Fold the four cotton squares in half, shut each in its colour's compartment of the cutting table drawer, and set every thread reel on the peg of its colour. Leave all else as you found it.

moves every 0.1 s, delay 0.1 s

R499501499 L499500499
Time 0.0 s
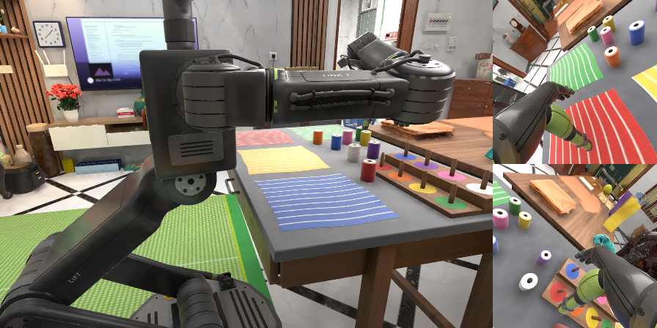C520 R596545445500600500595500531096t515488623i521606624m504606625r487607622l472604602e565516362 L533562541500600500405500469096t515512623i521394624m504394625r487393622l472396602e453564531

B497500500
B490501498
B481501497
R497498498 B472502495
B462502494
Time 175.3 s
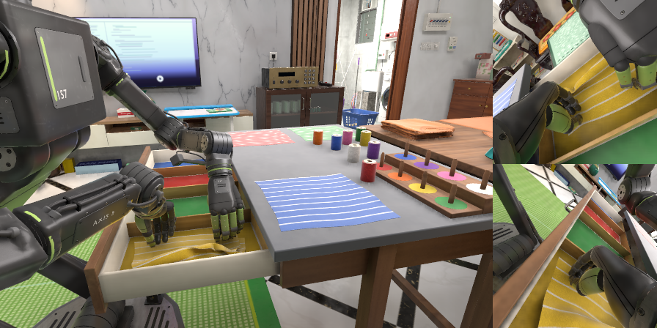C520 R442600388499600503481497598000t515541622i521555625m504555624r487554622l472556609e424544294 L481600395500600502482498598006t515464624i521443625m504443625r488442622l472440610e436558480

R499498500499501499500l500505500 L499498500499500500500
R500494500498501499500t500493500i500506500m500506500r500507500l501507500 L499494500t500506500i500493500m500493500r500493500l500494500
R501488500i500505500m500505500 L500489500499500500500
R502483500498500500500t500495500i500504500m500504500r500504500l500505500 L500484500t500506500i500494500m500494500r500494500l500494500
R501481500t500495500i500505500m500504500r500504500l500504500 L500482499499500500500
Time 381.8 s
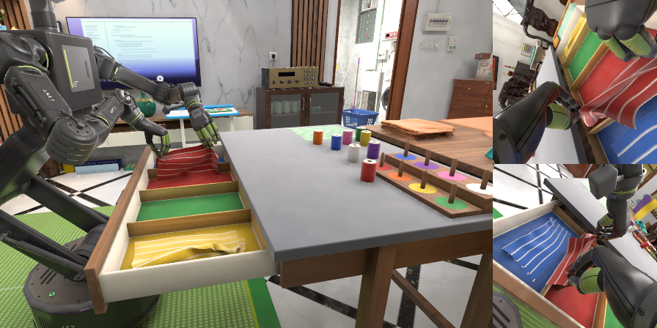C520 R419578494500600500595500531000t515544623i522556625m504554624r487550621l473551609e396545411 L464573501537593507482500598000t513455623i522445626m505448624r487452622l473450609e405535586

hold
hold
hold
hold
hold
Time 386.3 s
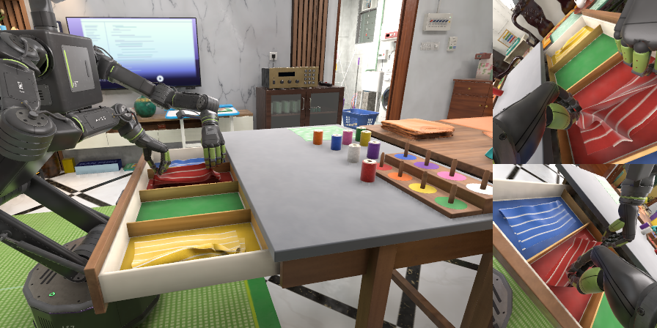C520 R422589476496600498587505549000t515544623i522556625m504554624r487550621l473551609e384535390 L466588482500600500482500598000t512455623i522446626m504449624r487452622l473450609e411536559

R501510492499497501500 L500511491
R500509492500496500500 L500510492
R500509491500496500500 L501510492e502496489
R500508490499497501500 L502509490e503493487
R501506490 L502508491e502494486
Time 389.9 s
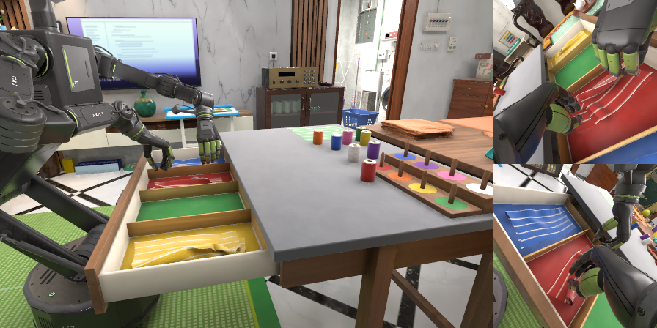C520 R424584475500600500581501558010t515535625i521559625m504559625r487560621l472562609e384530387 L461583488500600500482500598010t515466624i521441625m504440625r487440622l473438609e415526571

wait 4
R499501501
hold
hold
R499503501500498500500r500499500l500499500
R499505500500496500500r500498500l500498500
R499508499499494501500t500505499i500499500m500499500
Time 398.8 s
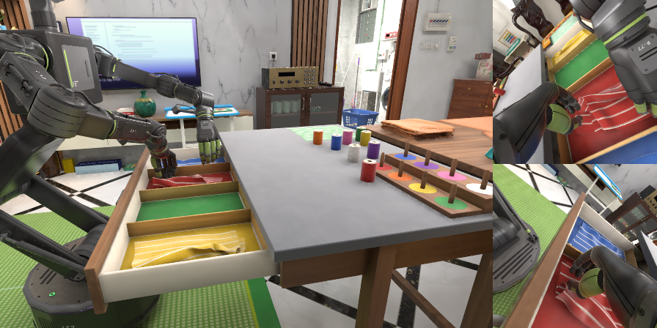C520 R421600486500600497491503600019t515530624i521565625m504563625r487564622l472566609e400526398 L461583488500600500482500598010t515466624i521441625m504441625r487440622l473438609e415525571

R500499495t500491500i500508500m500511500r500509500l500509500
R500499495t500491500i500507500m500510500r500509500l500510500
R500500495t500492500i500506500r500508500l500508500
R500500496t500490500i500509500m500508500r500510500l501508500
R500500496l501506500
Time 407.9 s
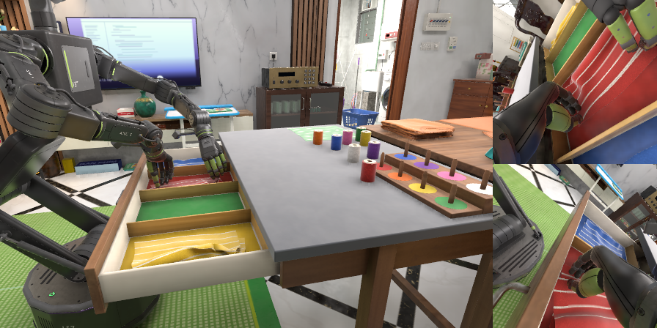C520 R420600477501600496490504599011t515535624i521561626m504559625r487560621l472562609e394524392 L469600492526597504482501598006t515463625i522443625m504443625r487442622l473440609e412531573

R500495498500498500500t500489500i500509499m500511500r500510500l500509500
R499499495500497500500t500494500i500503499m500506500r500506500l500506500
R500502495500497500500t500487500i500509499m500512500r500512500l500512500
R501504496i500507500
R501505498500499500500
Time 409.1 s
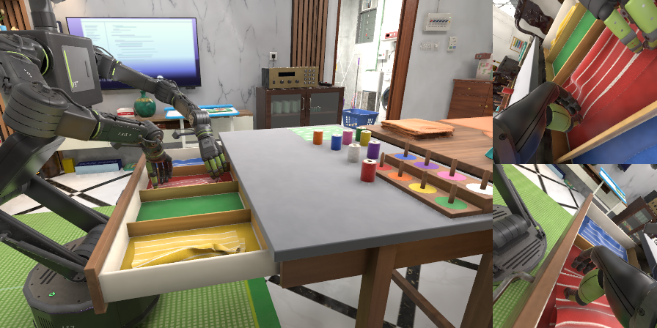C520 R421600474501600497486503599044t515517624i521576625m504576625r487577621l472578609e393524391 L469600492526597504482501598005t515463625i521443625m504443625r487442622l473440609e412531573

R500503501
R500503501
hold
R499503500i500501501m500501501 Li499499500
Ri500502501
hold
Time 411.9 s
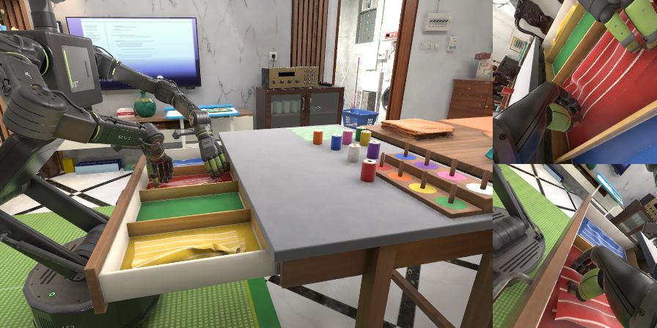C520 R421601475500600500486500599022t516532622i521567624m504570624r487569621l472571609e393525392 L469600492526597504482501598005t515463625i521443625m504443625r487442622l473440609e412531573

Rt500501500i500498500m500498500r500496500l500496500
R499504501t500497502i500500501 Li500498501
Rt500495502m500500501r500498500l501498500
Rr500498500l501498500
Rm500499501
Rr500498500l500498500
Rt499495501
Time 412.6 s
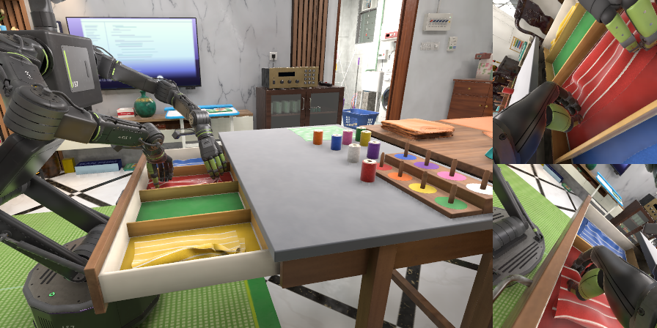C520 R421600476500600500486500599018t516533623i521565625m504567625r487562621l473564609e393525392 L469600492526597504482501598005t515463625i521443626m504443625r487442622l473440609e412531573

hold
R499502499 L499498500
R499498499 L499494500
R499492500 L499489500i499500500
R499485501 L498484500t500502499i500500499m500499500r500499500l500499500
R499480501t500495501i500505501m500504500r500509500l500508500 L497479501
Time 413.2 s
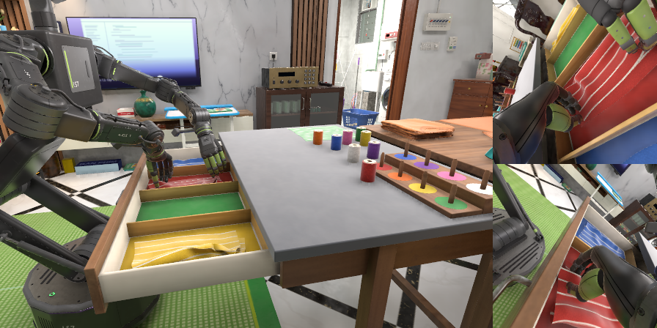C520 R421597475500600500485500599023t515529624i521566625m504567625r487562621l472564609e393523391 L468595492526597504482500598006t515463625i521442626m504443625r487442622l473440609e413529574

R499501501t500495501 L499501501t500503500i500498500m500497500r500497500l500497500
Ri500504500m500503500l500508500 Li500498500
hold
Rt500499500 Lt500501500
hold
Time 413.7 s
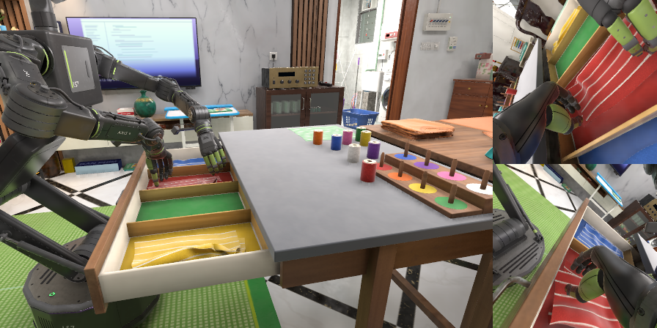C520 R421597476500600500485500599032t515524624i521570625m504570625r487571621l472573609e393524391 L468595492526597504482500598012t515467624i521440625m504440625r487439622l473437609e413530574

Rt500501500i500499500m500499500r500499500l500499500 Lt500502500i500498500m500498500r500498500l500498500
R499499500 L498499500t500502500i500497500m500497500
R500496499t500503500m500498500r500498500l500498500 L497497499t500499500i500501500m500501500r500501500l500501500
R500493498m500499500r500497500l500497500 L495494497t500495499m500501500
R500491497t500501500m500499500 L493491494t500498500i500501500m500501500
R501490494t500504500i500496500m500495500r500496500l500495500 L491490490500500501500t500498500i500501500r500503500l500503500
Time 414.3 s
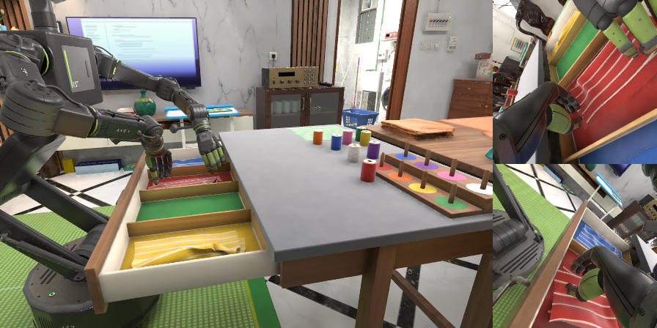C520 R421594474500600500485500599028t515526624i521569625m504569625r487568621l472570609e392522390 L466593491526597504482500598010t515465624i521440625m504439625r487440622l473438609e413529575

R502490491t500505500r500496500l500495500 L491491487499500503500t501495499i500502500m500501500
R502493489i500496500m500495500r500496500l500495500 L491493484499500505500t501500500i500501500
R502496488t500504500i500496500m500495500r500496500l500495500 L492496482499500506500t500497499i500502499
R502498488t500504500i500496500m500496500r500496500 L491498481499500507500t500503501i501500500
R502499488t500504500i500496500m500495500r500496500l500496500 L491499482499500507500t500497500i500502500
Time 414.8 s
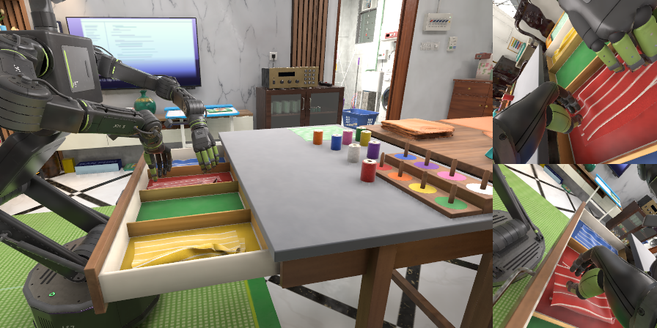C520 R422590468500600500486500599015t515532624i521563625m504561625r487562621l472563609e389519386 L461589481516599503482500598007t515463624i521442625m504440625r487442622l473440609e414528568

R502499488i500496500r500496500 L492500482499500506500t501493498i500504499m500502499
R502499488t500503500i500496500m500497500r500497500l500498500 L493501481498500506500t499500500i499500500m500501500r500501500
R503500488t500501500i500498500m500499500 L492503481498500506500t499500500i499500500
R503502488t500505498m500498499 L491504482499500505500t500498499i500501500m500501500e501499483
R502505489t500501500m500499500 L491505485t501491497i500505499m500502499
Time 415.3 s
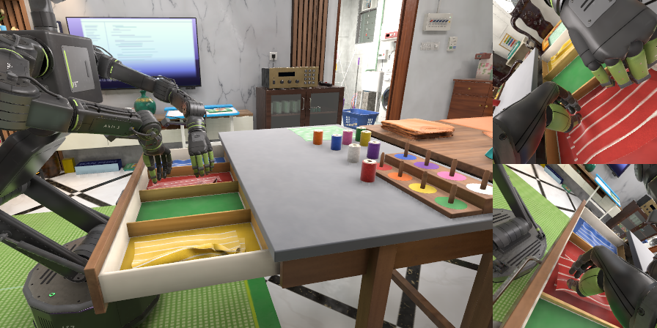C520 R424590461500600500486500599007t515536624i521559625m504557625r487558621l472560609e386518383 L456590471504600501482500598004t515461623i520443625m504441625r487443622l473440609e415529558

R501506491t500505498i500498499m500498499 L493506488t500502500i501499500m500499500
R501505494t501508497i500495498m500498499 L495506491t500501500i500499500m500500501
R501505495t501511496i500494498m500497499 L496505494t500497499i500502499m500501500
L498503497t501491497i500505498m500503499
Rt500505499 L499502499i500504499
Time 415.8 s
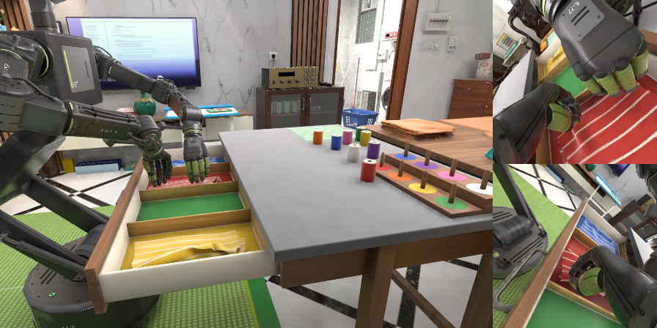C520 R425592457500600500485500599000t516545621i521555624m504554624r487558621l472560609e384518383 L454592466504600501482500598000t515456622i521445624m504443625r487443622l473440609e414530554

R499501501
Rt499492503i500502501m500503501 Lt501496499
Ri500500501 Lt500508503i500498501m500499501
Ri500500501
Rt500496501i500500501
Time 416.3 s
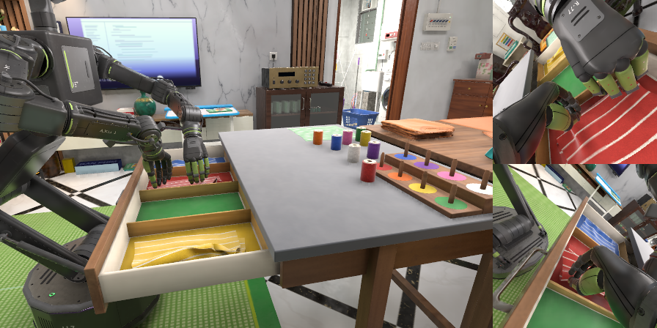C520 R425592457500600500485500599003t515538624i521556625m504556625r487558621l472560609e384518383 L454593465504600501482500598001t515460623i521444625m504443625r487443622l473440609e414530554

R500501500 L499501501
R500502499 L499502502
R500503498 L499503502
R500503497 L499504501
R500504499e500497499 L499504502
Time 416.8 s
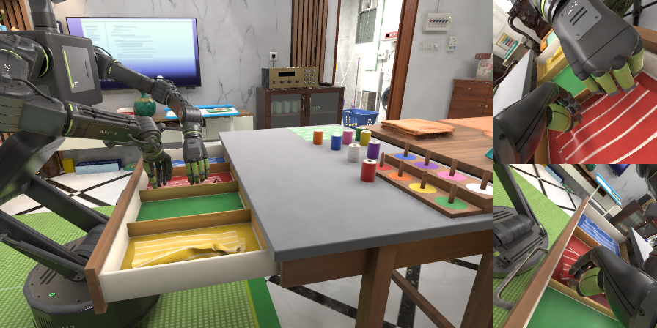C520 R425593456500600500485500599005t515537624i521557626m504557625r487558621l472560609e384519383 L454594466504600501482500598004t515463624i521443625m504443625r487443622l473440609e414531554

R499505502e502498501 L498504503
R498505504 L499504505
R498503505 L499503506
R499502505 L499502505
R499502506 L498501504
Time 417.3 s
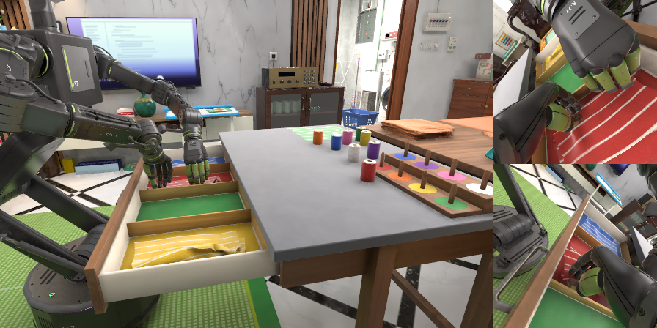C520 R425595458500600500485500599005t515537624i521557626m504557625r487558621l472560609e385519383 L454595468504600501482500598004t515463624i521443625m504443625r487443622l473440609e413531556

R499502505 L498502505
R498502505 L498503505
R498503505 L498504504
R499504504 L499504504
R499504504 L499504504
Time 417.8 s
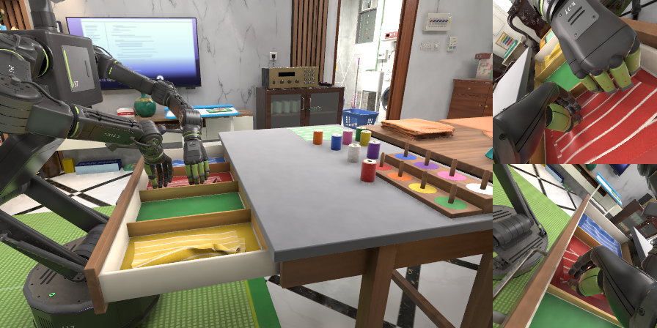C520 R424596460500600500485500599005t515537624i521557626m504557625r487558621l472560609e386520385 L453597470504600501482500598004t515463624i521443625m504443625r487443622l473440609e413532558

R498504504 L498503503
R498504504 L498503503
R499505503 L499504503
R499506502 L499504503
R499507501 L500504503
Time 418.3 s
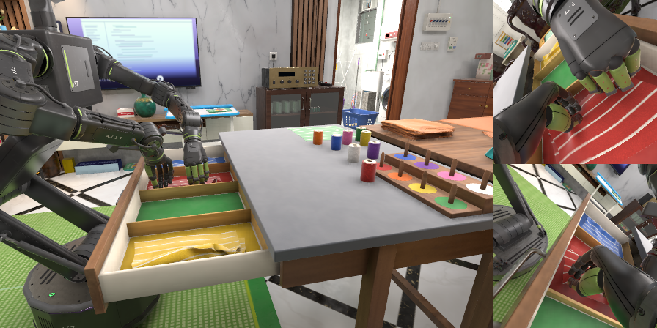C520 R424598462500600500485500599004t515538624i521557626m504557625r487558621l472560609e387521386 L453598471504600501482500598004t515463624i521443625m504443625r487443622l473440609e413533559

R499506502 L500504502
R499504502 L499503502
R499502501 L499502501
hold
hold
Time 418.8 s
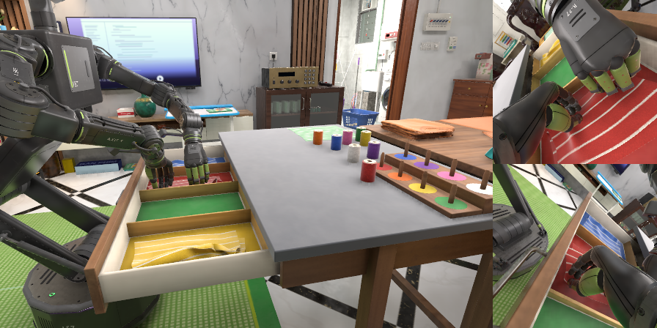C520 R424600462500600500485500599005t515537624i521557626m504557625r487558621l472560609e387522386 L453600472504600501482500598004t515463624i521443625m504443625r487443622l473440609e412534559

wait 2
R500501502
R500501503 L499501500
R499501504
R499501504 L500501499
R499501504 L501501499
R500501503 L500501499
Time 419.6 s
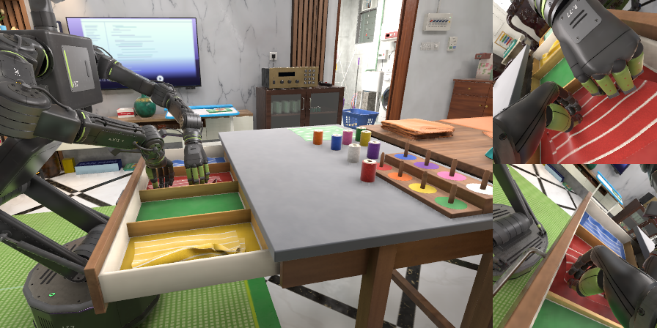C520 R424600463500600500486500599005t515537624i521557626m504557625r487558621l472560609e388523387 L453600471504600501482500598004t515463624i521443625m504443625r487443622l473440609e412534558

R500502503 L500502500
R499502504
R499503504 L500502501
R500504503 L500503501
Rt500501500
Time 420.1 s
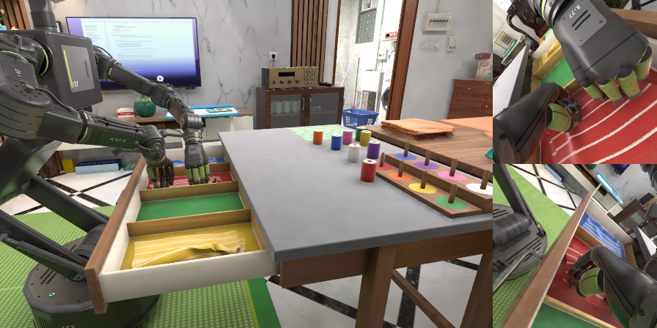C520 R424600465500600500485500599005t515536624i521556625m504557625r487558621l472560609e389523388 L453600471504600500482500598004t515463624i521443625m504443625r487443622l473440609e412534557

Ri499502500
hold
hold
Ri500501500
Rt500501500
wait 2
R499500501i501500500 L500499502
R498496501t499501499 L500494502
R499489501 L500487501
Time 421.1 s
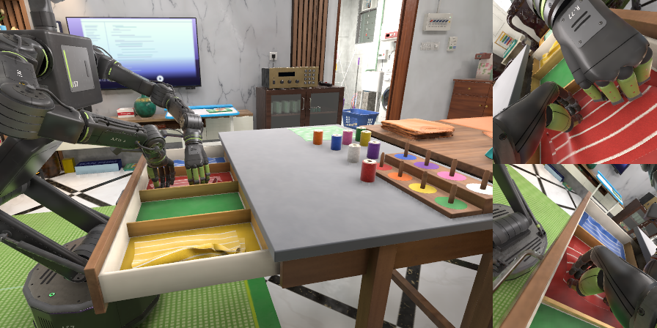C520 R424600465500600500485500599005t515537625i521557625m504557625r487558621l472560609e389523388 L454600471504600501482500598004t515463624i521443625m504443625r487443622l473440609e412534558

R499483501t500498500i500501500m500502500r500501500l500501500 L499482501t500503500i500498500m500498500r500498500l500499500
R499478502 L501478503
R499474503t500496500i500503500m500504500r500503500l500503500e501486495 L502475504t500504500i500497500m500496500r500496500l500497500
R499473504t500497500e501485495 L502473505e508482508
R500473505t500496500i500504500m500504500r500504500l501504500e501487497 L502473507t500503500i500496500m500496500r500496500l500496500
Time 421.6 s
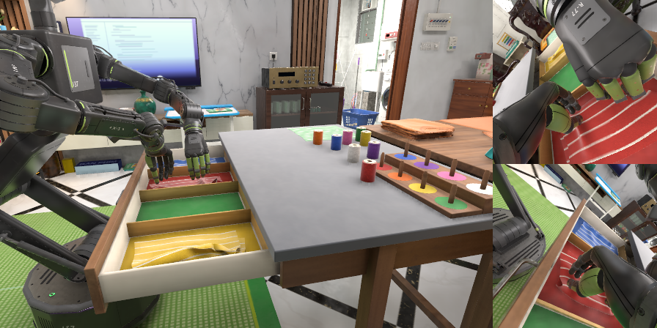C520 R424588466500600500485500599010t515535624i521559625m504559625r487560621l472562609e389517385 L454588472504600501482500598010t515466624i521441625m504440625r487440622l473438609e415527562

R500474504500500500500 L502473507
R499476503t500497500i500503500m500503500r500503500l500503500 L502474506t500503500i500497500m500497500r500497500l500497500
R499479504 L502478506
R500482504t500498500i500502500r500502500l500502500 L501482504t500502500i500498500r500498500l500498500
R500487503m500501500 L501487503
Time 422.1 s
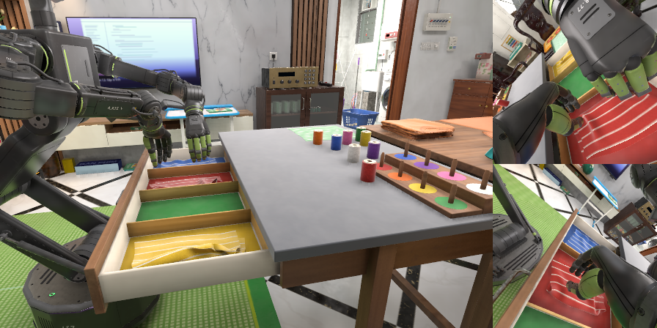C520 R424575468500600500486500599018t515531624i521563625m504564625r487564621l472566610e389512384 L456574476504600501482500598018t515470624i521437625m504436625r487436622l473434609e417520566

R500491502 L501491503t500501500
L500496502
hold
L499500501
hold
R500500501t500498500i500501500m500501500r500501500l500501500 Lt500503500i500498500m500497500r500498500l500498500
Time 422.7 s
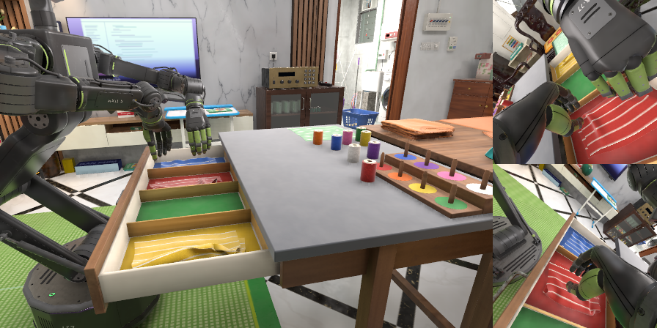C520 R424571468500600500486500599020t515530624i521564625m504564625r487565621l473567609e389512384 L456571476504600501482500598020t515470624i521435625m504436625r487435622l473433609e418519567

R502496503 L501497503
R505492507t500496500i500504500m500504500r500504500l500504500 L503492507t500506500i500494500m500494500r500494500l500494500
R509486511m500503500 L506487512t500506500i500494500m500494500r500494500l500494500
R513482514t500495500i500506500m500505500r500506500l500506500 L509485515500499500500t500505500m500495500r500494500l500494500
R519484518500497500500 L516487521500497501500t500507500i500494500m500494500r500494500l500494500
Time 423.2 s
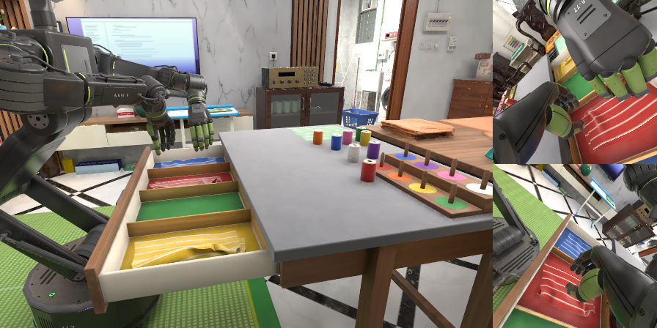C520 R429565472500600500486500599028t515526624i521569625m504568625r487569621l473571610e394511387 L459565481504600501481500598034t515477624i521429625m504429625r487428622l473426609e418516570

R524489521500494500500t500495500i500505500m500505500r500505500l500505500 L522491526500495501500i500495500m500495500r500495500l500495500
R526491522500492500500e528496526 L527494527500493501500t500506500i500494500m500494500r500494500l500494500
R525492521500491499500t501495500i500504500m500505500r500504500l500504500 L528497526500492501500t500505500i500495500m500495500e501494506
R525493520500491499500 L528499528499492501500t500505500i500495500m500495500r500496500l500496500e500494505
R524492520500491500500t500495500i500504500m500505500r500504500l500505500 L529499529499492500500t500505500i500495500m500495500r500496500l500496500
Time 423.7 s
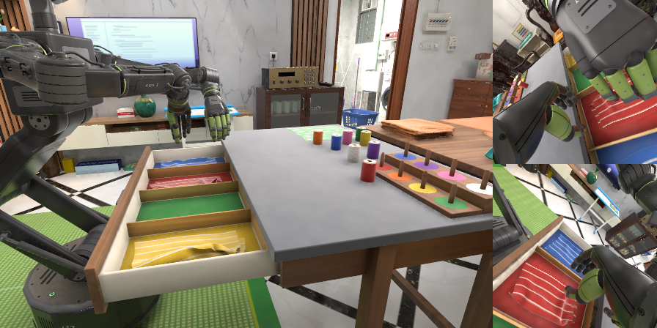C520 R443560483500600500471500596041t515519624i521575625m504575625r487575621l473577610e408509402 L474562495502600500469500595050t515485624i521421625m504421625r487421622l473419609e418514574

R524493520500491500500m500503500 L529501529500492501500t500504500r500496500l500496500
R523495520500491499500t500496500i500504500m500504500r500504500l500504500 L527502527500492501500t500504500i500496500m500496500r500495500l500496500
R520495518500492499500m500502500 L524500523500493500500r500497500
R515495514500494500500t500497500m500502500r500503500l500502500 L520500520500494500500t501503500i500497500r500497500l500498500
R511496510500496500500 L515500514500496500500m500499500
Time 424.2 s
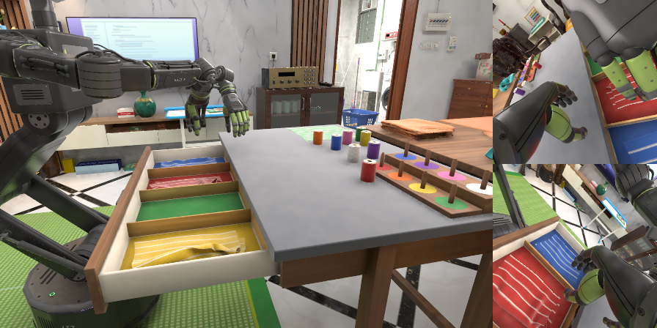C520 R455556493499600500456499590050t515514624i521579625m504580625r487580621l472582610e418509419 L489562509500600500456500590060t515490624i521416625m504416625r487415622l472413609e418513573

R508498507500497499500 L510500509500497500500
R504500503 L504500505
hold
hold
hold
hold
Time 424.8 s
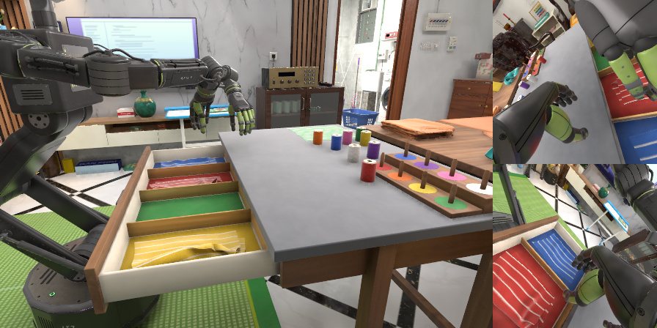C520 R458556495500600501454500589052t515513624i521579625m504580625r487581621l472583610e419508423 L492562511500600500454500589062t515492624i521415625m504415625r487414622l472412609e418513572

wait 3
B501502499
B505508497
R500501500 B509516495
B514525492
B519533490
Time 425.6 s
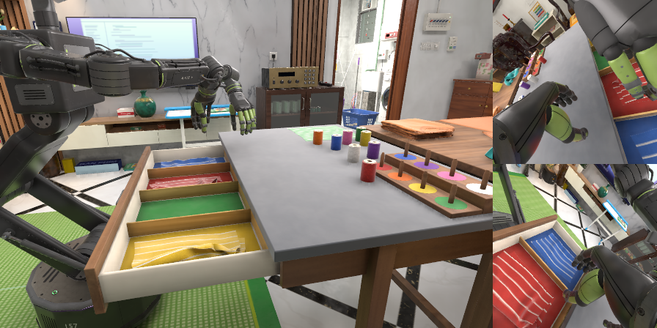C520 R460556498500600501455499589052t515513624i521579625m504580625r487581621l472583610e422508428 L494562514500600500455500589062t515492624i521415625m504415625r487414622l472412609e423513577

B523540487
B526545486
B530550484
B532554482
B534556481
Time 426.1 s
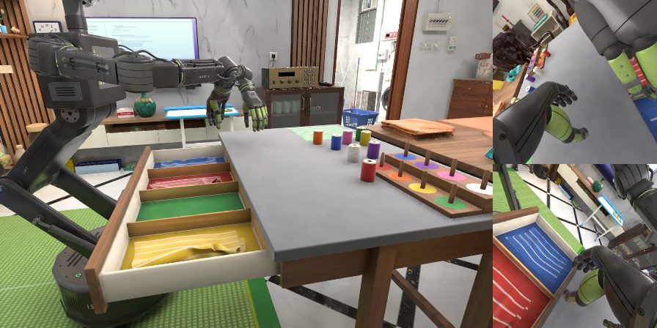C520 R474556516500600501460500592052t515513624i521579625m504580625r487581621l472583610e432508449 L509562530500600500460500591062t515492624i521415625m504415625r487414622l472412609e442513598

B534558481
B534558481
B533555482
B531552483
B529549484
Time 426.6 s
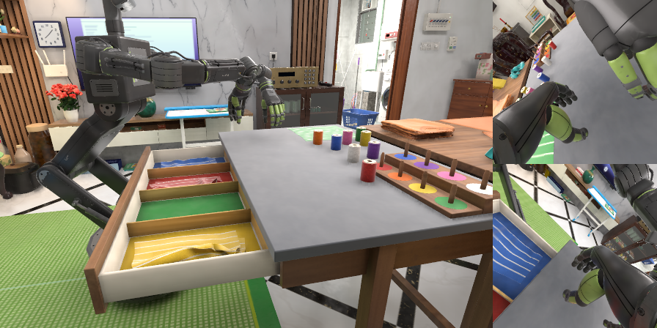C520 R493556538500600500467500594052t515513624i521579625m504580625r487581621l472583610e446508473 L529562550500600500466500594062t515492624i521415625m504415625r487414622l472412609e467513622

B526545486
B523539488
B518531490
B513523492
B509515495
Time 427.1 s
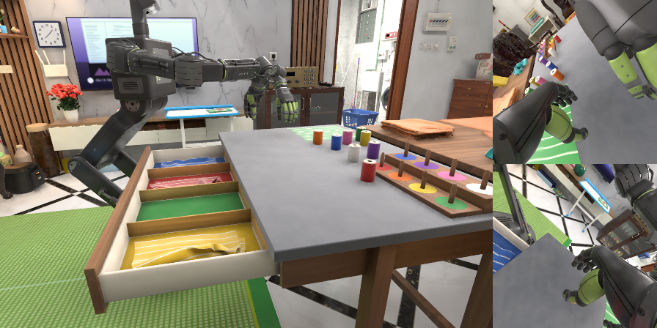C520 R507556552500600500471500596052t515513624i521579625m504580625r487581621l472583610e456508488 L544562562500600500471500596062t515492624i521415625m504415625r487414622l472412609e483513636

B505507498
B504503498
B511506497
B522511494
B532516491
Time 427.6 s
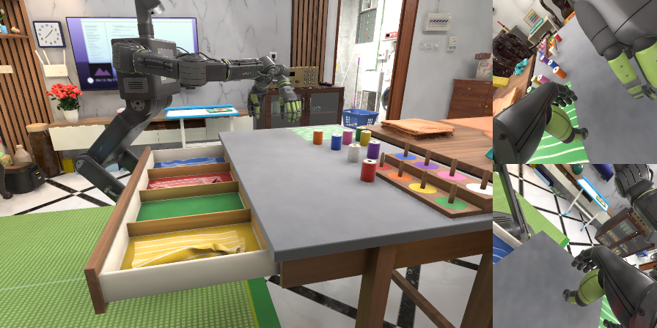C520 R511555553501600501473500596052t515513624i521579625m504580625r487581621l472583610e461508491 L547561563501600500472500596062t515492624i521415625m504415625r487414622l472412609e491513637

B540521489
B546524488
B549525487
B551525486
B551526486
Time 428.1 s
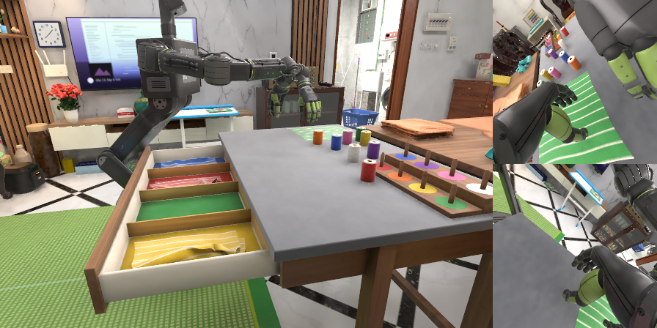C520 R537556556500600500477500597052t515513624i521579625m504580625r487581621l472583610e484508496 L573562564500600500476500597062t515492624i521415625m504415625r487414622l472412609e520513640

B549525487
B544522488
B538519489
B530516491
B521511495
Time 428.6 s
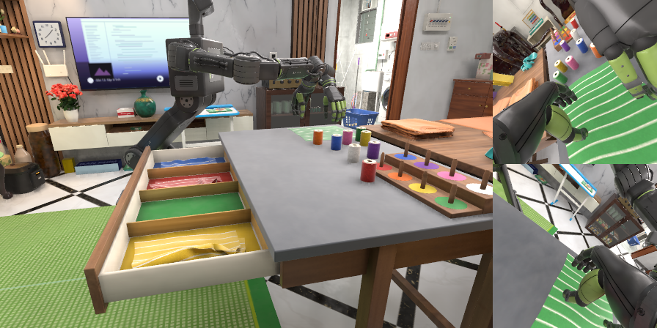C520 R562556557500600500482500598052t515513624i521579625m504580625r487581621l472583610e504508499 L599562563500600500481500598062t515492624i521415625m504415625r487414622l472412609e547513643

B511505498
hold
hold
hold
hold
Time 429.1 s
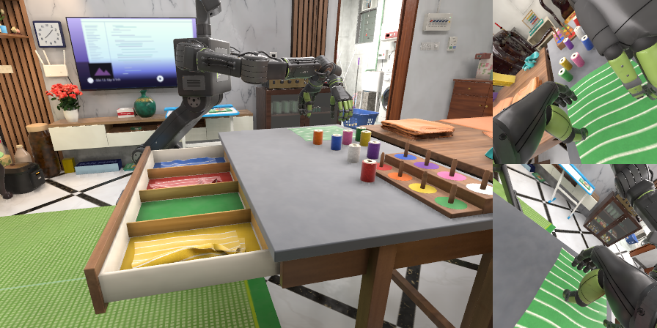C520 R565555557501600500482500598052t515513624i521579625m504580625r487581621l472583610e507508499 L602562563500600500482500598062t515492624i521415625m504415625r487414622l472412609e551513643

hold
R500501501
hold
hold
hold
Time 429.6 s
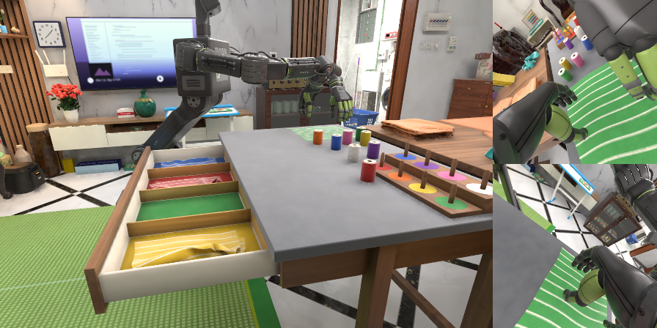C520 R565556557500600500482500598052t515513624i521579625m504580625r487581621l472583610e507508499 L603562563500600500482500598062t515492624i521415625m504415625r487414622l472412609e550513642

hold
R500503501i500502500m500501500l500501500 L499502500
R501506501t500498500i500503500m500502500r500502500l500502500 L499504499m500499500l500499500
R502509500 L500506498
R502511499t500496500i499504500m500504500r500504500l500503500 L501506498t500501500i500499500r500499500
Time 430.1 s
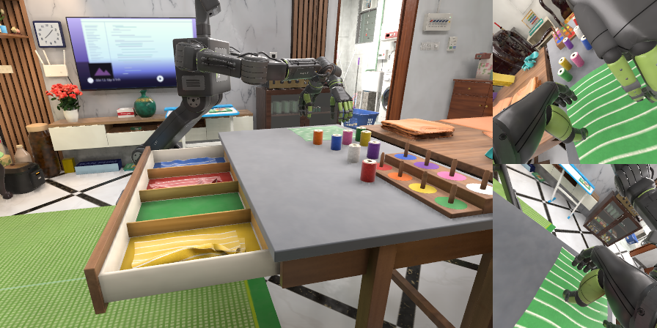C520 R566558557500600500482500598055t515512624i522582625m504582625r487582621l472585610e508509500 L603564562500600500482500598062t515492624i521415625m504415625r487414622l472411609e550513641

R503513499m500503500 L501507498
R503514499t500496500i500504500m500504500r501504500l500503500 L501509498m500499500
R503515499 L501510498
R504516499m500502500l500502500 L502510498t500501500
R503516500r500501500 L501511498
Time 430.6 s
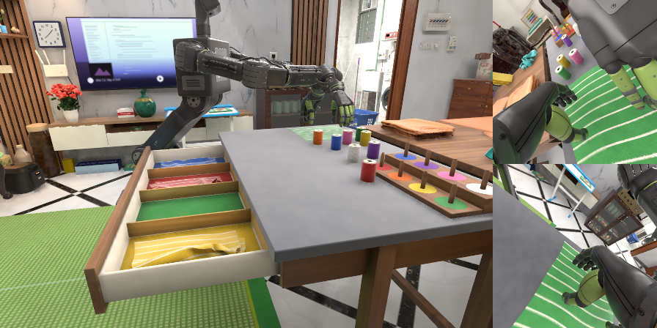C520 R568566556500600500482500598064t515508624i521586625m504586625r488587621l472589609e508513503 L604568561500600500482500598064t515492624i521414625m504414625r487413622l472411609e549515637

R501516501 L500512500
R500515500500500500500 L500511501
R500512500 L500510500
R499509501 L500507500
R499507501 L500505500
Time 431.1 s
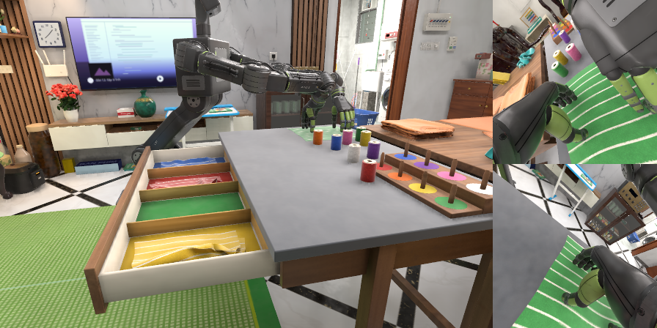C520 R569573556500600501482499598064t515507624i521586625m504586625r488587621l472588610e509517505 L605574560500600500482500598064t515493624i521414625m504414625r487413622l472411609e548517634

R499504500 L499502500499500499500
hold
hold
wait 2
R499501501 L499501501
R499502501 L499502501
